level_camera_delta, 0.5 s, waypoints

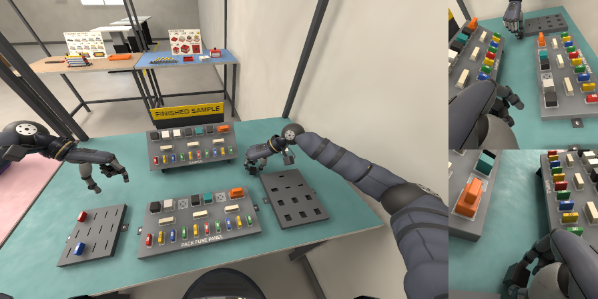R 125 513 394, 0 100 0, -99 0 16, 14, tips 15 27 125, 15 68 126, 6 43 74, -11 40 66, -21 39 60. L -354 410 256, 20 91 -37, -87 0 -49, 42, tips 15 -8 124, 15 -86 125, 6 -44 74, -10 -40 66, -22 -39 59. Base. Head 0 45. Camera 550, 0 71 71, 100 0 0

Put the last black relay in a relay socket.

R500500500499500500486t501514496i502486496m500500497r501500497l501500497 L500500500499501499499t500500500i500500500m500500500r500500500l500500500 B500500500
